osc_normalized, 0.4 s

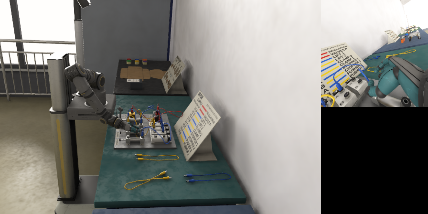R 353 -286 95, 92 20 -34, 24 -97 8, 13, tips 14 21 90, 14 58 92, 6 36 62. Base. Camera 345 -1685 832, 8 92 -39, 100 -6 6

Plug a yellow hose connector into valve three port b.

[0.001, 0.053, 0.097, -0.015, 0.051, 0.428, 0.67, 0.000, 0.000, 0.000, 0.000, 0.000, 0.000, 0.000, 0.000, 0.000, 0.000, 0.000, 0.000]
